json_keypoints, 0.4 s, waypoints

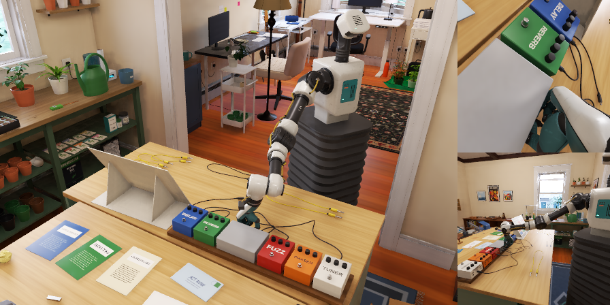R 372 -669 33, 38 25 -89, -77 -45 -45, 1, tips 18 34 106, 19 56 108, 6 44 66, -10 42 59, -22 40 53. Base. Camera 1424 -1264 1051, -80 37 -48, 42 91 0
{"arm": {"points": [327.1, -698.7, 140.6, 380.2, -664.4, 38.0, 364.1, -673.6, 28.7], "thumb": [17.5, 34.5, 106.3], "index": [18.9, 56.0, 108.4], "middle": [6.0, 44.4, 65.8], "ring": [-9.8, 41.9, 58.7], "little": [-21.8, 40.4, 53.1]}, "base": [0.0, 0.0, 0.000]}

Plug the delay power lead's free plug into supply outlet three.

{"arm": {"points": [325.7, -695.3, 140.2, 378.4, -660.9, 37.4, 362.9, -669.8, 28.5], "thumb": [17.4, 36.7, 105.2], "index": [19.4, 52.7, 106.5], "middle": [6.0, 43.4, 68.8], "ring": [-9.8, 41.1, 60.6], "little": [-20.8, 40.4, 55.1]}}
